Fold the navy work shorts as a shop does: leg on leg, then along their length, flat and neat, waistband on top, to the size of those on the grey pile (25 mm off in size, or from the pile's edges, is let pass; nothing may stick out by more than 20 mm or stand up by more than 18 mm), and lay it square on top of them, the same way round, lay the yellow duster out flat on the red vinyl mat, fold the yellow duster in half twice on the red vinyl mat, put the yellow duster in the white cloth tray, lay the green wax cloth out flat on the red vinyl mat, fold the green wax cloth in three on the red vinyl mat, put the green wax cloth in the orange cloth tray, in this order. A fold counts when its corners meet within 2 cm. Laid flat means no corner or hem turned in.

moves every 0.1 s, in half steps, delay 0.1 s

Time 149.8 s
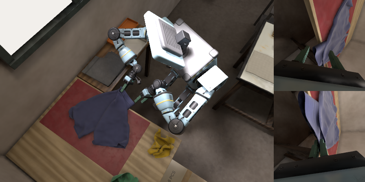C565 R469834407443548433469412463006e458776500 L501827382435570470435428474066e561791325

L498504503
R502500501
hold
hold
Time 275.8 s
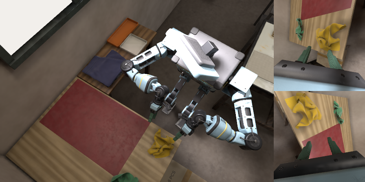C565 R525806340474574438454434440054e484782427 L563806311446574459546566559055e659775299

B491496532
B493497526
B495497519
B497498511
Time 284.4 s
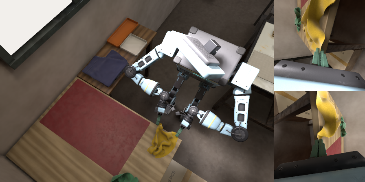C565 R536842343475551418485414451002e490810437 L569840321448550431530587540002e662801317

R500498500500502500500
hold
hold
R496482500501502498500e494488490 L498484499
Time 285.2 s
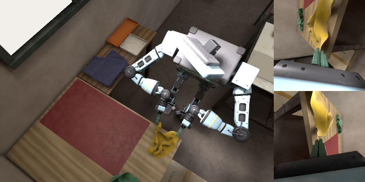C565 R534831343470552420482414452002e489807434 L569831320449551431530586541002e661797316

R480422495505512498500 L494422490504498497500e485456485
R480422495507514499500 L492422489505498496500
R480424495510514499500e497458457 L492422489506496494500
R482422495510516499500 L492422489507496495500
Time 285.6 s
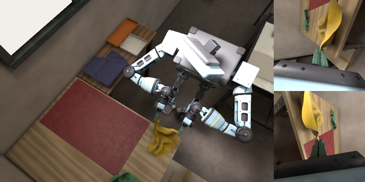C565 R530814343463556425477417449002e488800428 L567814318452556432532583545002e658788312

R481422494508516498500 L493422487507496495500
R482422495510516499500 L492422486507496495500
R482420495510516499500e508448454 L491422488507496495500e481448494
R482422495510516499500e502428460 L491422488507496495500
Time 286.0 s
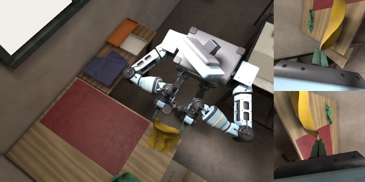C565 R526797341456561435470421446002e488790418 L566797315456561434534579551002e654779310

R485420494510514499500e498408467 L491420488507498495500
R487420495510510499500e498402476 L492422489507500495500
R487420495512508500500e500400484 L494422490507500495500e488440500
R488422493512506500500e503400490 L494424490507500495500e496420503
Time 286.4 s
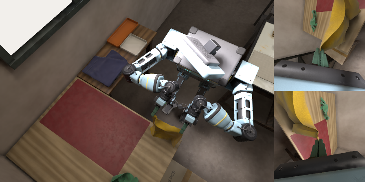C565 R522779340450566444464426444002e488772411 L564779313459567438537574556002e650767309

R488422493510506499500e506400497 L492422489507500495500e501410507
R488422493512506500500e511402501 L494422490507500495500
R490422494512506500500 L493422492507500495500
R492438493510506499500e517422507 L495438493506500497500e498442512
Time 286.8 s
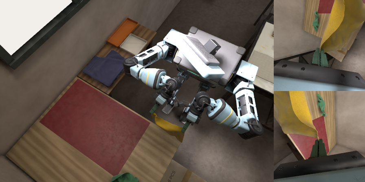C565 R519762339448571452462431439002e490750410 L563762311462572441539570560002e649750311

R494458494e513432514 L497458494506500497500
R497472501 L501474498
R499490502500500500500
R498502499
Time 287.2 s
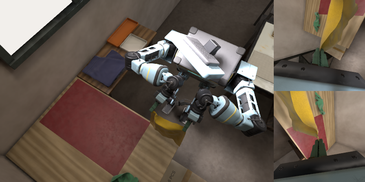C565 R519753338447573456460433438002e493737411 L562754310464574444541567562002e648741313

hold
hold
hold
hold
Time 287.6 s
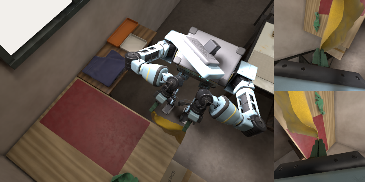C565 R519754338447573456460433438002e493737411 L562754310463574444541567562002e648741313

hold
hold
hold
hold
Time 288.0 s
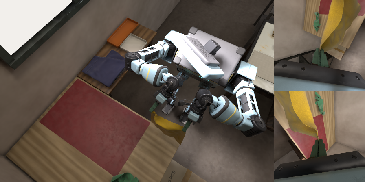C565 R519754338447573456460433438002e493737411 L562754310463574444541567562002e648741313

hold
hold
hold
hold
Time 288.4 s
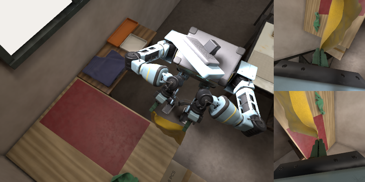C565 R519754338447573456460433438002e493737411 L562754310464574444541567562002e648741313

hold
hold
hold
hold
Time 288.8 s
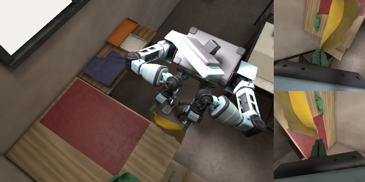C565 R519754338447573456460433438002e493737411 L562754310464574444541567562002e648741313

hold
hold
hold
hold
hold
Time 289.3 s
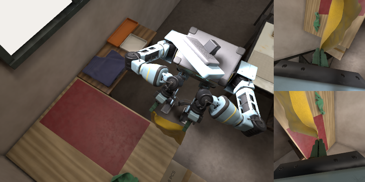C565 R519754338447573456460433438002e493737411 L562754310463574444541567562002e648741313

B502497500
B505492500
B508487500
B511482500
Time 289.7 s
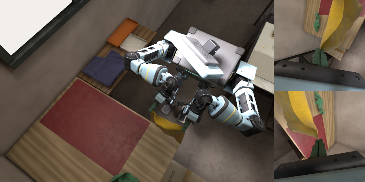C565 R516754338447572456460433438002e491737411 L560754310463574444540567562002e647741313

B514477499
B516474499
B518471499
B519468499
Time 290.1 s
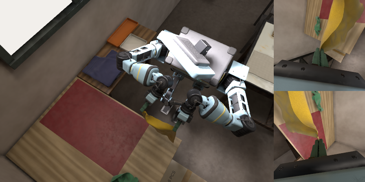C565 R504754338447573456460433438002e480737411 L547754310463574444541567562002e635741313

B521465499
B522465499
B522464498
B522464498
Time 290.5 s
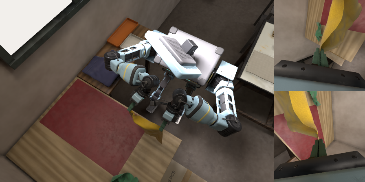C565 R485754339447573456459433438002e462737412 L529754310463574444541567562002e617741313

B521465499
B520466499
B519469499
B518472499
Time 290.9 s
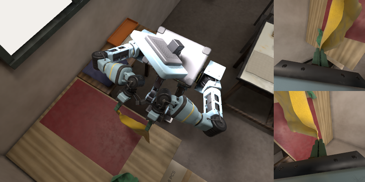C565 R467754340447573457459433438002e444737413 L510754311463574444541567562002e599741313

B515475499
B512479499
B510484500
B507489500
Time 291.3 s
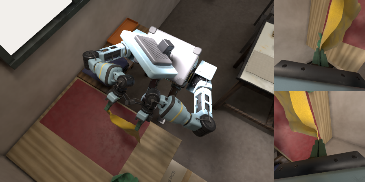C565 R454754340447573457459433438002e431737413 L497754311463574444542567562002e585741313

B504494500
hold
hold
hold
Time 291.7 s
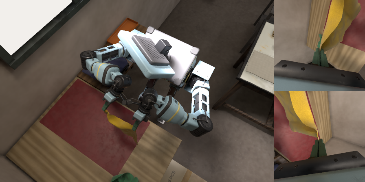C565 R452754340447573457459433438002e427737413 L495754311463574444541567562002e581741313

hold
hold
hold
hold
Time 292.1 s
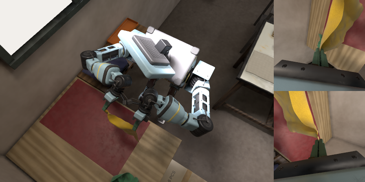C565 R452754340447573457459433438002e427737413 L495754311463574444541567562002e581741313

hold
hold
hold
hold
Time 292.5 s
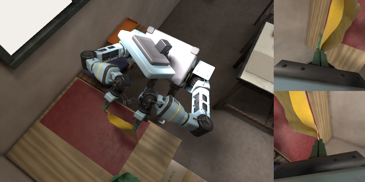C565 R452754340447573457459433438002e427737413 L495754311463574444541567562002e581741313

hold
hold
hold
hold
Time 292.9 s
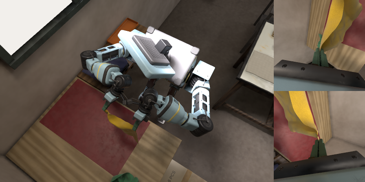C565 R452754340447573457459433438002e427737413 L495754311463574444541567562002e581741313

hold
hold
hold
hold
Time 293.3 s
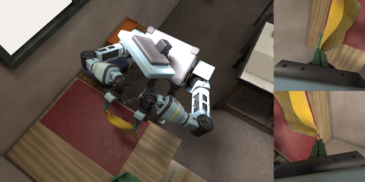C565 R452754340447573457459433438002e427737413 L495754311463574444541567562002e581741313

R488500489e499492506 L492500486
R475502475498498499500 L482502471
R460504461497496496500 L471506458501502503500
R449510451497496496500 L461508446503502504500
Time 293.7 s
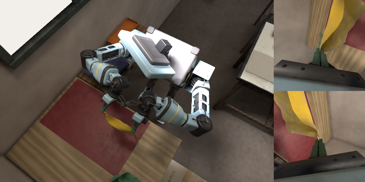C565 R449754336447573456459433438002e427737414 L493754307463574445541567562002e581742313

R445512446497494496500 L460510441503502504500
R445514446497494496500 L461514439503502504500
R446518445497494496500e498514495 L458518440501502503500
R452522443497494498500 L458520440501502503500
